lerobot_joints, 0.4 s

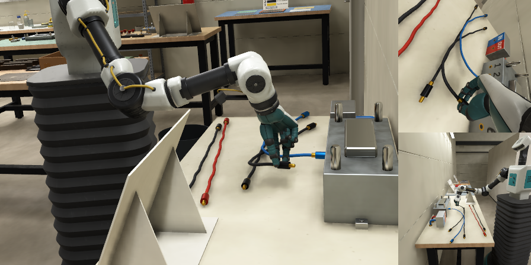R joints 23 36 81 49 -86 -70, 486 -460 68, 6 -35 -93, 49 83 -28, 10, tips 16 33 124, 24 58 126, 5 59 125, -10 43 56, -22 42 50. Torso joints 447. Base. Camera 320 -1647 521, -1 96 -29, 100 -1 -9
{"j1.pos": 22.7, "j2.pos": 36.0, "j3.pos": 81.0, "j4.pos": 48.6, "j5.pos": -86.1, "j6.pos": -69.7, "grip.pos": 11, "thumb_x.pos": 15.9, "thumb_y.pos": 33.2, "thumb_z.pos": 124.4, "index_x.pos": 24.1, "index_y.pos": 57.6, "index_z.pos": 126.1, "middle_x.pos": 5.3, "middle_y.pos": 59.2, "middle_z.pos": 125.2, "ring_x.pos": -9.7, "ring_y.pos": 42.5, "ring_z.pos": 55.9, "little_x.pos": -21.7, "little_y.pos": 41.7, "little_z.pos": 50.5, "t1.pos": 446.5, "forward.pos": 0.0, "left.pos": 0.0, "turn_left.pos": 0.0}

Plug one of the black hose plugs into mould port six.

{"j1.pos": 22.7, "j2.pos": 36.2, "j3.pos": 80.7, "j4.pos": 49.0, "j5.pos": -86.0, "j6.pos": -70.0, "grip.pos": 0, "thumb_x.pos": 17.8, "thumb_y.pos": 58.1, "thumb_z.pos": 114.4, "index_x.pos": 21.1, "index_y.pos": 42.8, "index_z.pos": 120.1, "middle_x.pos": 5.1, "middle_y.pos": 47.9, "middle_z.pos": 120.1, "ring_x.pos": -9.8, "ring_y.pos": 42.7, "ring_z.pos": 55.7, "little_x.pos": -21.0, "little_y.pos": 41.0, "little_z.pos": 51.1, "t1.pos": 446.5, "forward.pos": 8.2, "left.pos": -43.5, "turn_left.pos": 0.2}
